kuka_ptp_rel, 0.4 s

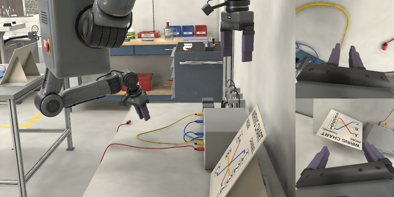R joints -10 135 20 120 -68 40 140, 389 -367 453, 0 0 -100, 0 100 0, 94. L joints -24 0 11 128 -14 -82 22, 357 316 80, 36 11 -93, -30 95 0, 28. Torso joints 559. Base. Camera -265 -1352 643, 35 90 -26, 93 -37 -3

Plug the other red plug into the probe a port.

R: PTP_REL {A1 0.03, A2 0.03, A3 -0.06, A4 -0.08, A5 -0.04, A6 0.01, A7 -0.12}
L: PTP_REL {A1 -0.02, A2 -1.64, A3 6.88, A4 -1.78, A5 3.44, A6 1.46, A7 1.44}
